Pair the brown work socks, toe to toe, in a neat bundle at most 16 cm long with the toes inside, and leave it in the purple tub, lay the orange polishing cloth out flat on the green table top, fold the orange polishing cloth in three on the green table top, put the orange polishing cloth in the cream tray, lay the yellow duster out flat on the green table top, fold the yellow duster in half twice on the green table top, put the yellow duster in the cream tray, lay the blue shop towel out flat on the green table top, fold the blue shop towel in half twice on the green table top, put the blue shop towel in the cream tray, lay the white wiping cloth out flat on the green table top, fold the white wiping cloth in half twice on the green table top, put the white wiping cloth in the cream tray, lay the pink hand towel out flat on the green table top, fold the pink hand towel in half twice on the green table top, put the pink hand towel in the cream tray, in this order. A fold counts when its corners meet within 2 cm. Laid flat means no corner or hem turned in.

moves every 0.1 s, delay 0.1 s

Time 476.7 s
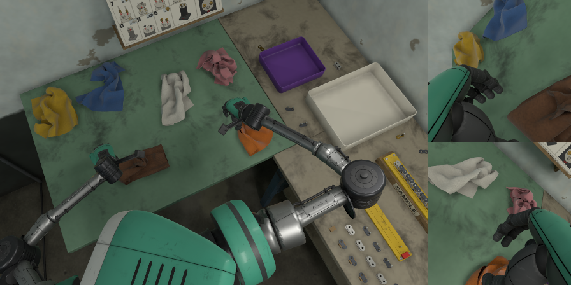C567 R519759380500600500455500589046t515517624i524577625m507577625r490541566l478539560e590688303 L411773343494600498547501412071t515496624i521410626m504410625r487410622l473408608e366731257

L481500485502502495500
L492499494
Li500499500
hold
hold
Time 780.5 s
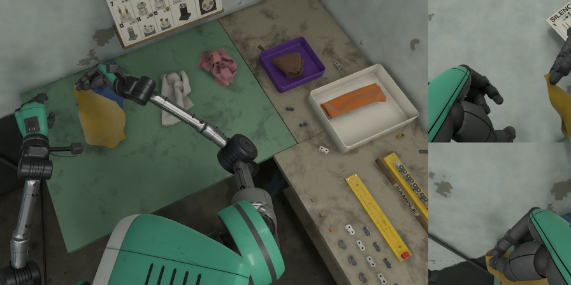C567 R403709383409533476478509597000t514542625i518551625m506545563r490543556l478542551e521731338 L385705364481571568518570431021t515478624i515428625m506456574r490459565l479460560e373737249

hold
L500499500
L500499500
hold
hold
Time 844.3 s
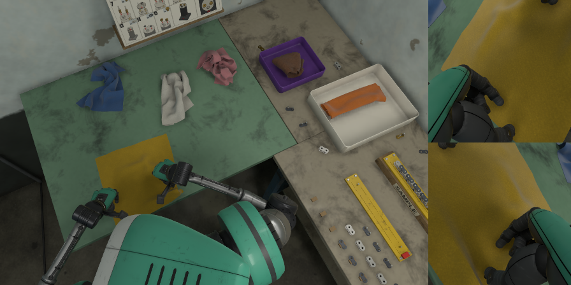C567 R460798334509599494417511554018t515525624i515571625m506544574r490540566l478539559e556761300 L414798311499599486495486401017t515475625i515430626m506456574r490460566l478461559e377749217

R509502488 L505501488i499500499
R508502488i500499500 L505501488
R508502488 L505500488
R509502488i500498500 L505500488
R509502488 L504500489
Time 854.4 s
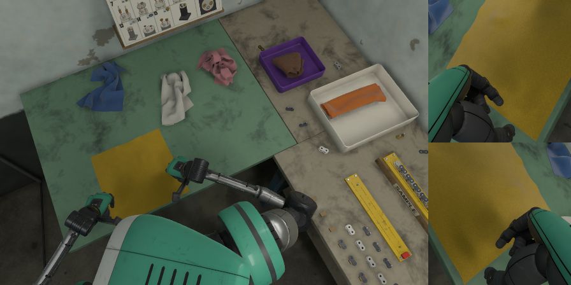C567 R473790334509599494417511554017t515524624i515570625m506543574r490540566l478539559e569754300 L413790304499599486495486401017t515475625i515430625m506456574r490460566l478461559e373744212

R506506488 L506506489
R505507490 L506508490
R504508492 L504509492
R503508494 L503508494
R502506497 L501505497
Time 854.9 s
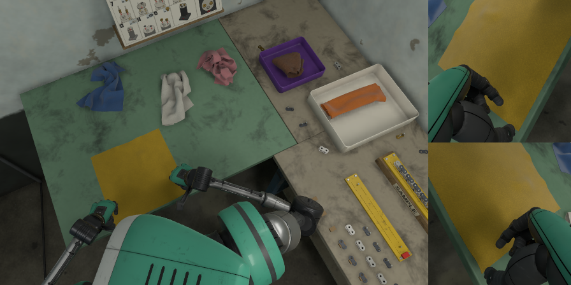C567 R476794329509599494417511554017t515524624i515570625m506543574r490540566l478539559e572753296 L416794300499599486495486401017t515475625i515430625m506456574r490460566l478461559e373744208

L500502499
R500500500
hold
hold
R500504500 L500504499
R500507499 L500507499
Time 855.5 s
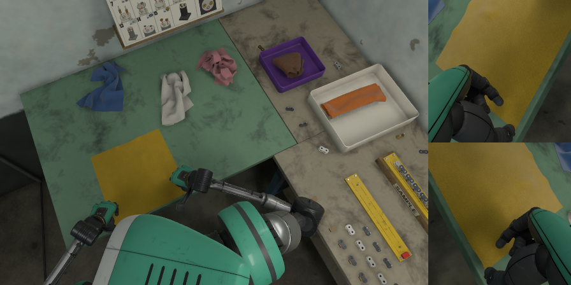C567 R476795329510599494417511554017t515524624i515570625m506543574r490540566l478539559e572753296 L416795300499599486495486401017t515475625i515430625m506456574r490460566l478461559e373744208

R501508499 L501508499
R501506500 L501506500
R500505500 L500505500
R500504500 L499505500
hold
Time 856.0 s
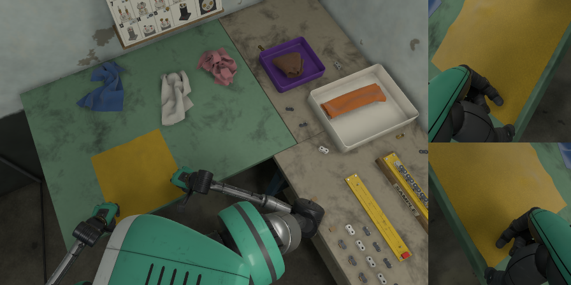C567 R476798329510599494417511554017t515524624i515570625m506543574r490540566l478539559e573753295 L416798299499599486495486401017t515475625i515431625m506456574r490460566l478461559e374744207

R501501499 L500501499
R502501496 L502501496
R503501493 L503501493
R505501491i500499500 L504501490
R505501490 L504501490
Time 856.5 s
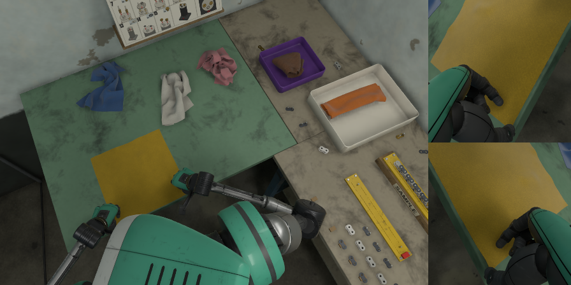C567 R477798327509599494417511554017t515524624i515570625m506543574r490540566l478539559e574753294 L416798297499599486495486401017t515475625i515430625m506456574r490460566l478461559e374744206

R505501491 L505501490i501501501
R504501491i500498500 L505501491
R503501494 L503501493
Li500501500
Ri501498500
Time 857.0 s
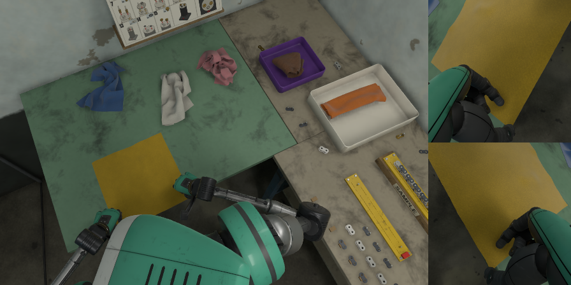C567 R479798323509599494417511554017t515524624i515569625m506543574r490540566l478539559e576751292 L418798294499599486495486401017t515475625i515431626m506456574r490460566l478461559e374742204

Li500500499
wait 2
Li499500500
R501499500501500501500 L500499499502500500500
R502495499503500505500i500499500 L500495498506500499500
R503492498505500507500 L500492497509500499500
R503492497505500508500i499501500 L501491496510500499500
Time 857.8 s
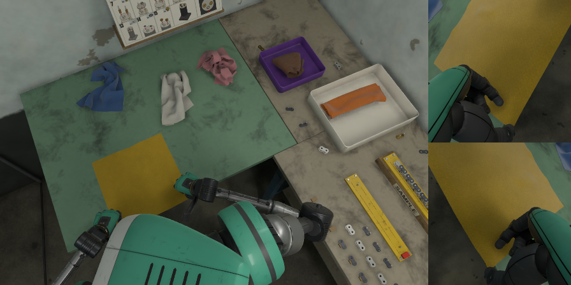C567 R479797323504600498416504554017t515524624i516568625m506543574r490540566l478539559e580749291 L418797294499600493495493400017t515475625i515431625m506456574r490460566l478461559e373739200

R503495497506500510500 L501494496511500500500
R504498496508500512500 L501498495514499499500
R506501494510500514500 L500501493517499499500
R507502493510500515500 L501502490518500499500
R508503492510500515500 L501503489518501499500
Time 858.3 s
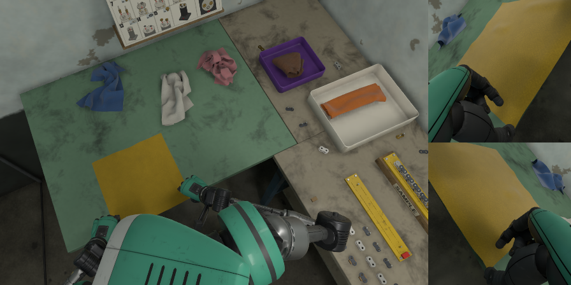C567 R480796322483598512418479553017t515524624i515569625m506544574r490540566l478539559e589740280 L418795292500598518495518402017t515475625i515431625m506456574r490460566l478461559e372730190

R508504492510500514500 L502504488517500499500
R508505492510500514500 L502504489517500499500e518497472
R508505493510501514500 L502504491518500498500
R507505495508501513500 L501504492516500499500
R505504497506500510500 L500504494512500499500e547517465
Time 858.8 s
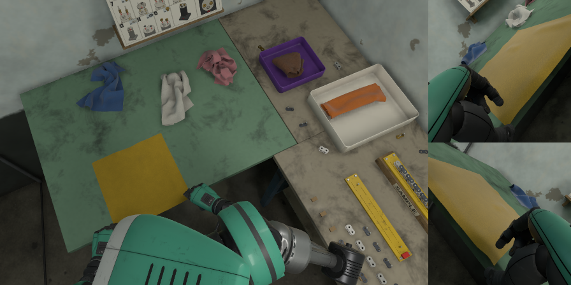C567 R483798319460588527427452548017t515524624i515569625m506544574r490540566l478539559e590737257 L420797288503589546495546411017t515475625i515431625m506456574r490460566l478461559e384730175

R502503498505500507500 L499502498510500500500
R502503499504500506500 L500500502509500499500
R501502499504500506500 L499503499507499500500
R501503499505500507500 L498506496507499500500
R501504499506500508500 L499508495508500500500
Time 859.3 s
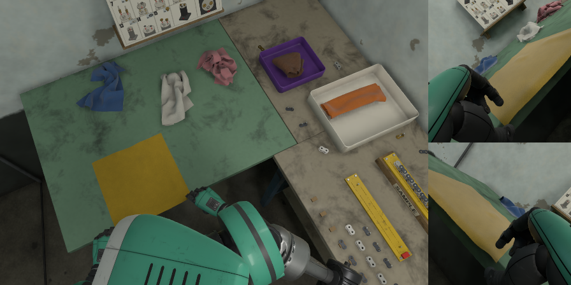C567 R484799318450580533433440543017t515524624i515569625m506544574r490540566l478539559e586739248 L419798287503582558496558419017t515475625i515431625m506456574r490460566l478461559e423741163

R500505500506500509500 L501506499510500499500
R498506501506500510500 L502505502512500499500e544512517
R496507501506500510500 L501505504513500499500e529511516
R496506501507500510500 L500505504513500499500e517511514
R496504501506500508500 L501504504510500499500e507510511
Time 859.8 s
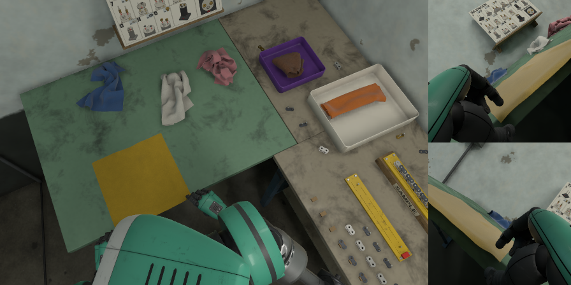C567 R483801319437566542444425536017t515524624i515569625m506544574r490540566l478539559e578744242 L420800288504568573496573432017t515475625i515431625m506456574r490460566l478461559e447748170

R496502502503500505500 L501501505e498506505
R495500503 L501500506502500500500e492503501
R494500505 L500500508
R494500506 L499501509e489504501
R493500507 L499500509
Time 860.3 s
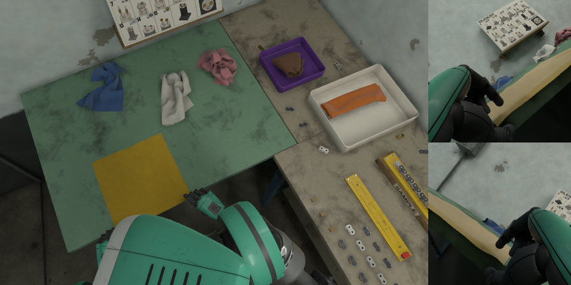C567 R480801321434562543448421534017t515524624i515569625m506544574r490540566l478539559e575748243 L420801291504564576496577436017t515475625i515431625m506456574r490460566l478461559e445751172

R494500506 L499499508e489504500
hold
hold
hold
hold
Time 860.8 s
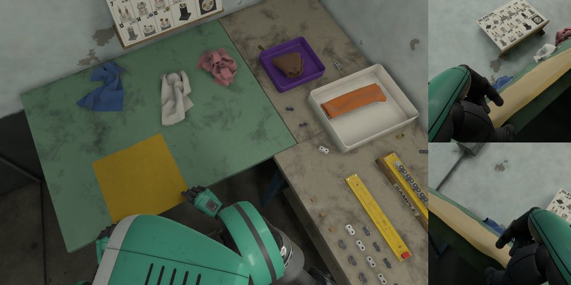C567 R478801322435562543448422534017t515524624i515569625m506544574r490540566l478539559e575749245 L420801293504564576496576436017t515475625i515431625m506456574r490460566l478461559e442752172

R501499499t500502500i500497500 L500500499t500497500i500502500
R501498499t500503500 L500499498e496498497
R502498499t501507499i501493499m500500498r500500499l501500499 L500499497t500492499i501507499m500500498r500500498l501500499
Rt500504500i500495500m500500501r500500501l501500500 Lt500496500i500504500m500500501r500501500l501500500e493497496
R501498500t500504500i500496500m500500501r500500501l500500501 L500500498t500496500i500504500m500500501
R501498500i500496500l500500501 L500499498t500497500i500503500r500500501l500500501
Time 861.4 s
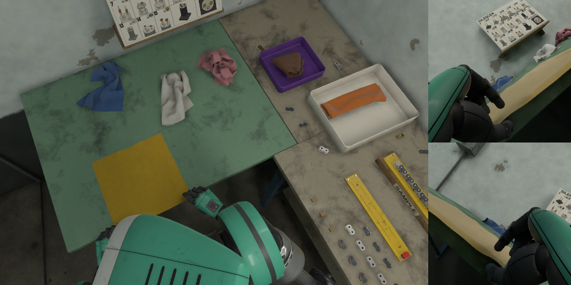C567 R479801322435562543448422534008t515530624i515563625m506543574r490540566l479539559e576748244 L420800292504564576496576436008t515469624i515436625m506457574r490460566l479461559e440751171

Rt500503500i501495500 Lt500496500i501504500
Rt500504500 Li501504500
Rt500501500i500499500 Lt499500500i499500500
Rt500505499i500495499m500500499r500500499l500500499 Lt500495499i500504499m500500499r500500499l500500499
Rt500501500i500498500m499500500r499500500l500501500 Lt500498500i500501500m499500500r500499500l500499500
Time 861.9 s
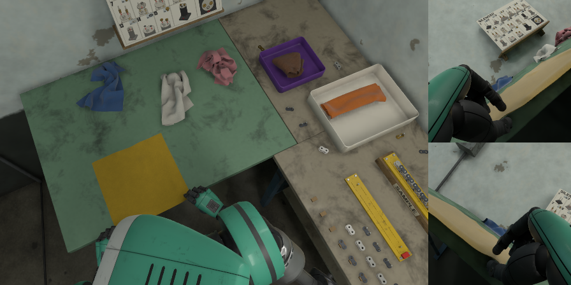C567 R479801322435562543448422534002t515534624i516558625m506543574r490540566l479539560e576748244 L420800292504564576496576436002t515465624i516440625m506456574r490460566l479461560e440750170

Rt499503500i500496500r499500500l500500501 Lt500496500i500503500m500500501r500500501l500499500
Rt499503501i500497501r500500501l500500501 Lt500497501i500502501m500500501r500500501l500500501
Rt500504500i501496500r501500500 Lt500496500i500503500l500501500
Rt500505500i501494499m501500500 Lt500495500i501504500r500500499
Rt500506500i501493498 Lt500494500i501505500
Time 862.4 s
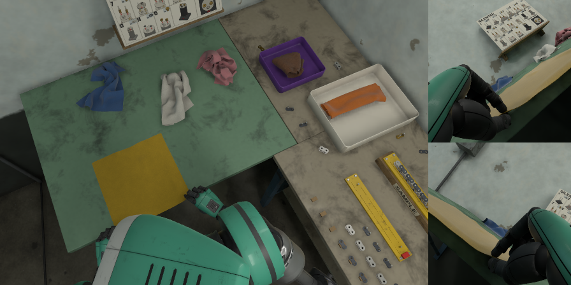C567 R479801322435562543448422534000t515538625i516554626m506543574r490540566l479539560e576748244 L420800292504564576496576436000t515460625i516444626m506457575r490460567l479461560e440750170

Rt500506500
R501500500t500507499i500497499 Lt500493499i501507499
Rt500508497i501492498l500500499 Lt500495498i500505498
Rt501512496i502487496m500500497r500500497l500500497 Lt500489497i501512497m500500499r500500499l500500499
Rt502515494i503484494l501500497 Lt501483495i502515495m500500497r500500497l501500497
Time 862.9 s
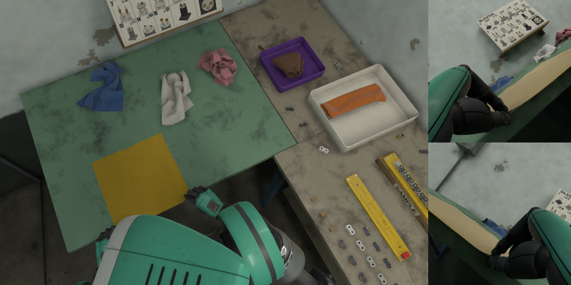C567 R479801322435562543448422534000t514539626i516553626m507543574r491540566l479539559e576748244 L420800292504564576496577436000t515461626i516446626m506457575r490460566l479461559e440750170

Rm500500497r500500497 Lt501481494i503516494
Rm500500497r500500497l501501497 Lm500500497r500500497l501499497
Rt501515495m500500497 Li503517494m500500497r500500497l501499497
Rm500500497r499500497l500500498 Lm500500497
Rm500500497r499500497l500500498 Lm500500497r500500497l500500498
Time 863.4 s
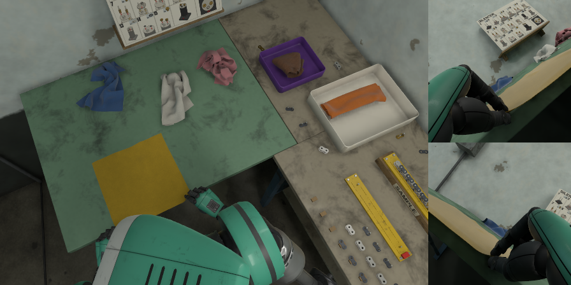C567 R479801322435562543448422534000t515539625i517553626m507544569r491540561l479540555e576748244 L420800292504564576496577436000t515458626i517445627m506456570r490460561l479460555e440750170

Rm500500497l500500498 Lm500500497l500500498
Rm500500497r500501497l500501498 Lm500500497r500499497
Rm500500497l500501498 Lm500500497l500499498
Rm500501498 Lm500500497
Rr500501499l500501499 Lm500499498r500499499
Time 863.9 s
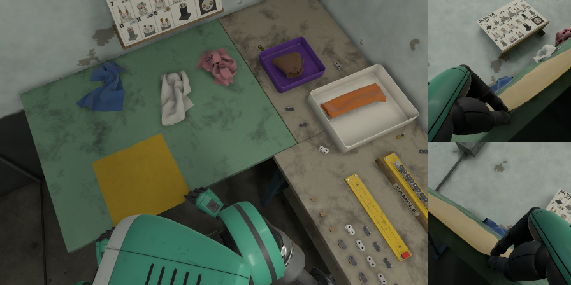C567 R479801322435562543448422534000t515539625i517553626m507544564r490541557l479541552e576748244 L420800292504564576496577436000t515459626i516445626m506456565r490459557l479460552e440750170

Rm500501499 Lm500499498l500499499
Rr500502499 Lr499499499
Lr499499499
Lr500499499
hold
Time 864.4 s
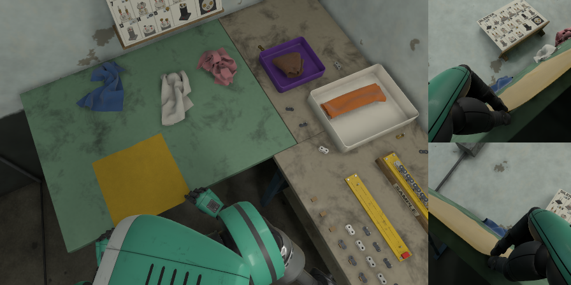C567 R479801322435562543448422534000t515539625i517553626m507545563r490543556l478542551e576748244 L420800292504564576496577436000t515459626i516445626m506455563r490458556l478458551e440750170

hold
hold
hold
hold
hold
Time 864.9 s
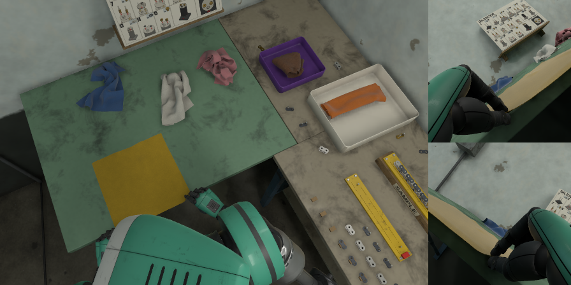C567 R479801322435562543448422534000t515539625i517553626m507545563r490543556l478542551e576748244 L420800292504564576496577436000t515459626i516445626m506455563r490457556l478458551e440750170

hold
hold
hold
hold
hold
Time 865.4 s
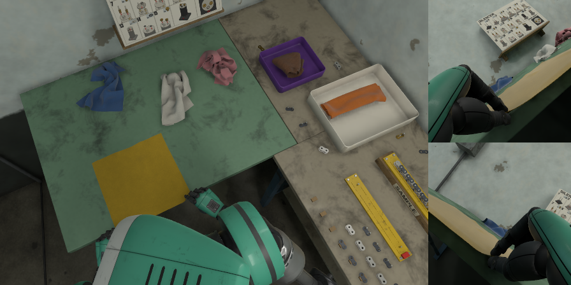C567 R479801322435562543448422534000t515539625i517553626m507545563r490543556l478542551e576748244 L420800292504564576496577436000t515459626i516445626m506455563r490457556l478458551e440750170

hold
hold
hold
hold
hold
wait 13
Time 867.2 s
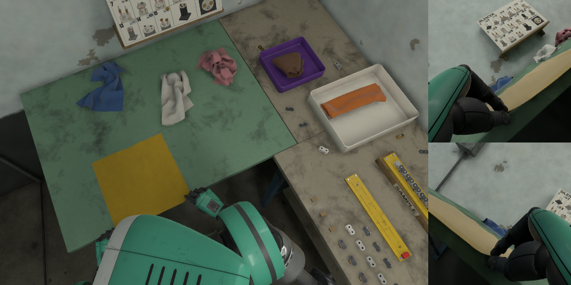C567 R479801322435562543448422534000t515539625i517553626m507545563r490543556l478542551e576748244 L420800292504564576496577436000t515459626i516445626m506455563r490457556l478458551e440750170

hold
hold
hold
hold
hold
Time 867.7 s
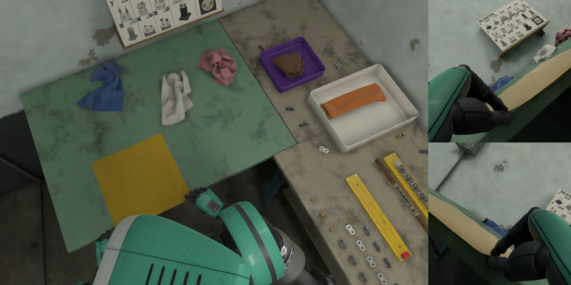C567 R479801322435562543448422534000t515539625i517553626m507545563r490543556l478542551e576748244 L420800292504564576496577436000t515459626i516445626m506455563r490457556l478458551e440750170

hold
hold
hold
hold
hold
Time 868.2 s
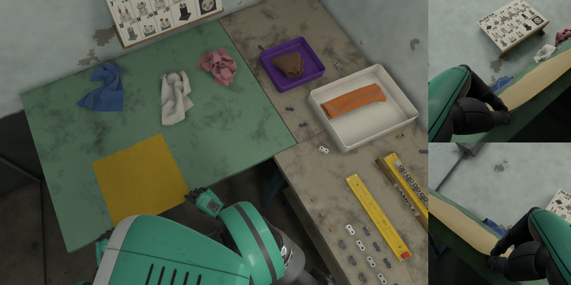C567 R479801322435562543448422534000t515539625i517553626m507545563r490543556l478542551e576748244 L420800292504564576496577436000t515459626i516445627m506455563r490457556l478458551e440750170

hold
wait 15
R499496500499500499500 L500497501499499500500
R498492500 L500492501498499500500
R498489500499500498500 L500488502497500500500
R499488501498501497500 L499487503497500500500
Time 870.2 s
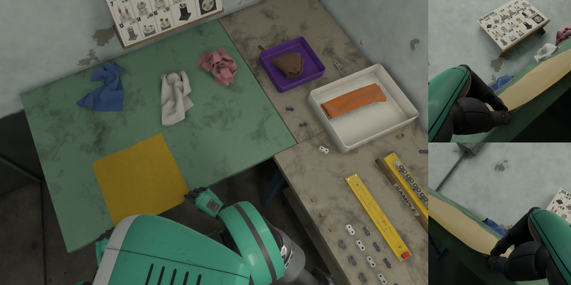C567 R479799321435563543447422534000t515539625i517553626m507545563r490543556l478542551e577747244 L420798292503566575497575434000t515458626i516445626m506455563r490457556l478458551e438749169

R498486504496502494500 L498485506493498500500
R496484507494503492500 L497483509489497500500
R493481512493504490500 L495480514488496500500
R490480516492504489500 L493479517488496500500
R489480518492505489500 L492479519487496500500
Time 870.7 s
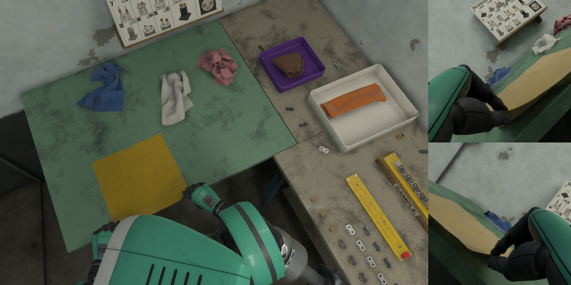C567 R477791325446574539440433543000t515540625i517553626m507545563r490543556l478542551e582745250 L418791296501576565500565424000t515458626i516445626m506455563r490457556l478458551e410744168

R488480519492505489500 L492480520486496501500
R488480520490505489500e505508551 L491481521485495500500
R489480521489505487500 L490481521483494500500
R490480522488506486500 L489480522481494499500
R488480523488506486500 L489480522480494499500
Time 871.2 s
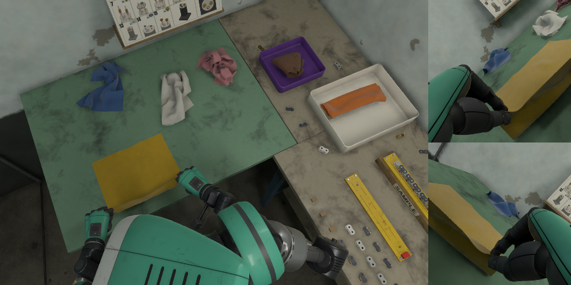C567 R472782334466589529432455558000t515540625i517553626m507545563r490543556l478542551e582749275 L413781306497590543508543410000t515458626i516445627m506455563r490457556l478458551e377738190

R488482523487506486500 L489482523481494498500
R488485522487505486500 L489485524482495498500
R489488521488505488500 L490488524483495498500
R489490521488505489500 L491490522484495497500
R490492521488505490500 L491492521485495497500
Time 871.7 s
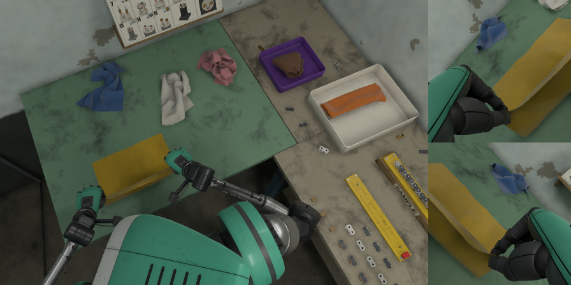C567 R467775344489599511432484571000t515540625i517553626m507545563r490543556l478542551e564758299 L408774316498599512518512402000t515458626i516445627m506455563r490457556l478458551e375747214

R490493521489505490500 L491493521485495497500
R489496520489505490500 L491495521485495497500
R489497521489506490500 L491497521485494497500
R489500522488506490500 L489500522485494497500
R489503523487505490500 L489503523485495496500
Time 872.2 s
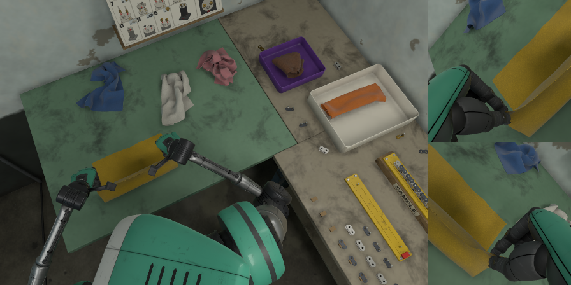C567 R462773354507599491438511578000t515540625i517553626m507545563r490543556l478542551e543758313 L404772325504599486526485405000t515458626i516445627m506455563r490457556l478458551e378749237

R488506523486505491500 L489507523485495495500
R488509523487505491500 L489509523485495495500
R489511523487505491500 L488511523485495495500
R489512522488505491500 L489512523485495496500
R490513521490504493500 L490514521488496497500
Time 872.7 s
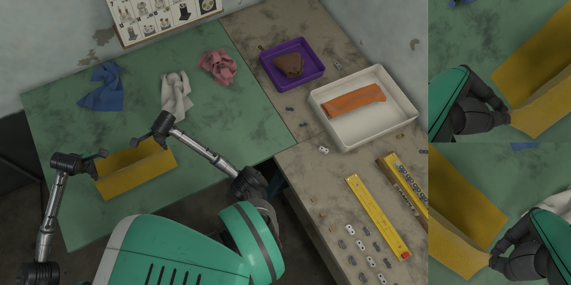C567 R457777365521592467449539577000t514541625i517553626m507545563r490543556l478542551e525752323 L398776336515591461532458415000t515458626i516445627m506455563r490457556l478458551e383745256

R491514520494502496500 L491515520493498498500
R491516518496500497500 L491517518495500498500
R491518517496500497500 L491517518496500498500
R492517516496500497500 L492517516496500499500
R493515514496500498500e485485509 L493516515496500499500
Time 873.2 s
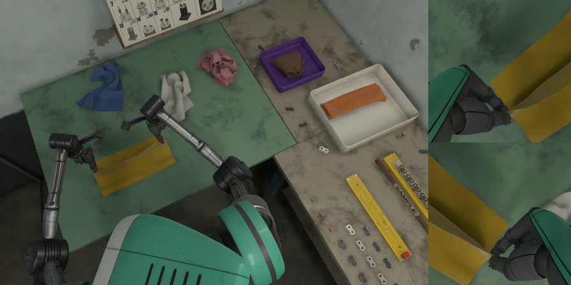C567 R452784374528585455455552572000t514541625i517553626m507545563r490543556l478542551e514745327 L394784345520584449531445422000t515458626i516445627m506455563r490457556l478458551e389739268

R493513512498500499500 L494513512497500499500
R495511511499500499500e492488507 L495510510
R496509509 L496508508500500500500
R496507508500500500500 L496508507
R496507507 L496506507500500500500
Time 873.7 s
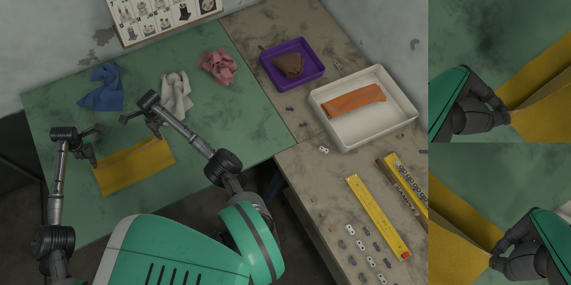C567 R449790379530583452456556570000t514541625i517553626m507545563r490543556l478542551e509739331 L391790351522581445530441425000t515458626i516445627m506455563r490457556l478458551e394735275

R497506506500500500500 L497506505499500500500
L499503503
hold
hold
hold
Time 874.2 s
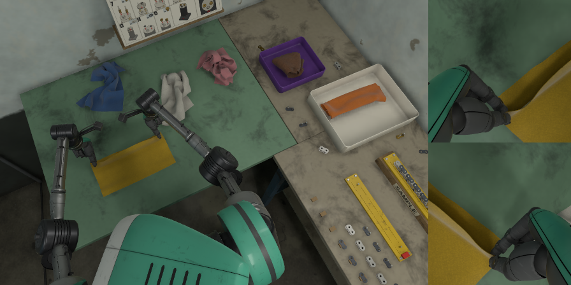C567 R448792381530582452456557570000t514541625i517553626m507545563r490543556l478542551e507738331 L390792353522580445530441425000t515458626i516445627m506455563r490457556l478458551e395734277

hold
hold
hold
hold
hold
hold
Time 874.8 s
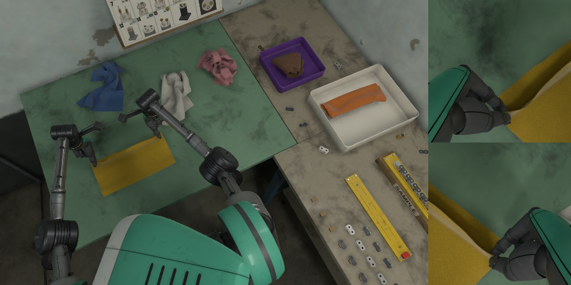C567 R448792381530583452456556570000t514541625i517553626m507545563r490543556l478542551e507738331 L390792353522581445530441425000t515458626i516445627m506455563r490457556l478458551e395734277

hold
hold
hold
hold
hold
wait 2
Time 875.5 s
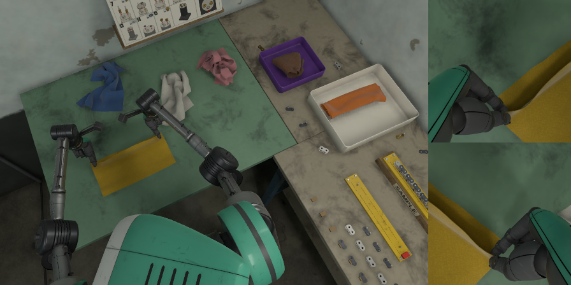C567 R448792381530583452456556570000t514541625i517553626m507545563r490543556l478542551e507738331 L390792353522581445530441425000t515458626i516445627m506455563r490457556l478458551e395734277

hold
hold
hold
hold
hold
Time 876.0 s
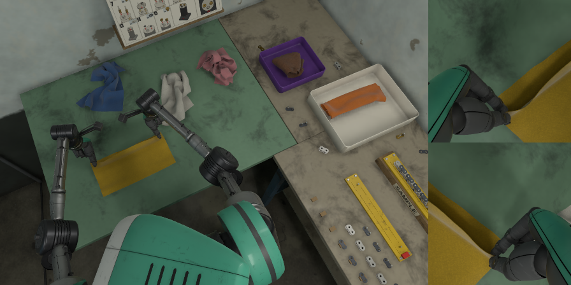C567 R448792381530583452456556570000t514541625i517553626m507545563r490543556l478542551e507738331 L390792353522581445530441425000t515458626i516445627m506455563r490457556l478458551e395734277

hold
hold
hold
hold
hold
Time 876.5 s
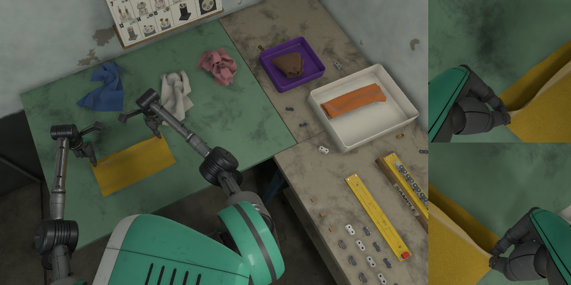C567 R448792381530583452456556570000t514541625i517553626m507545563r490543556l478542551e507738331 L390792353522581445530441425000t515458626i516445627m506455563r490457556l478458551e395734277

hold
hold
hold
hold
hold
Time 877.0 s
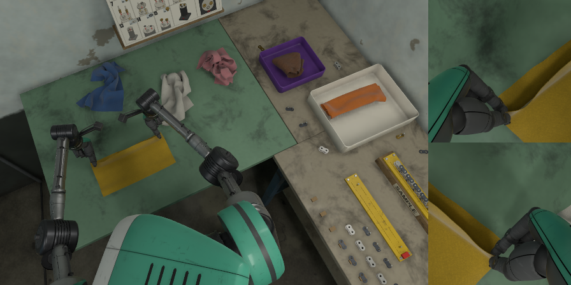C567 R448792381530583452456556570000t514541625i517553626m507545563r490543556l478542551e507738331 L390792353522581445530441425000t515458626i516445627m506455563r490457556l478458551e395734277

hold
hold
hold
hold
hold
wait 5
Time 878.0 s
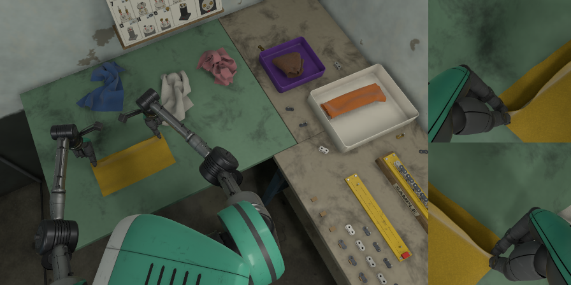C567 R448792381530583452456556570000t514541625i517553626m507545563r490543556l478542551e507738331 L390792353522581445530441425000t515458626i516445627m506455563r490457556l478458551e395734277

hold
hold
hold
hold
hold
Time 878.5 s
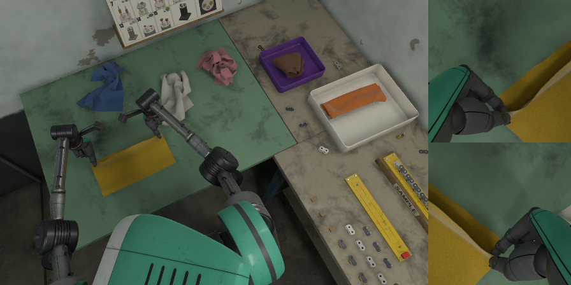C567 R448792381530583452456556570000t514541625i517553626m507545563r490543556l478542551e507738331 L390792353522581445530441425000t515458626i516445627m506455563r490457556l478458551e395734277

hold
hold
hold
R500502502 L499502501
R499504503 L498504502
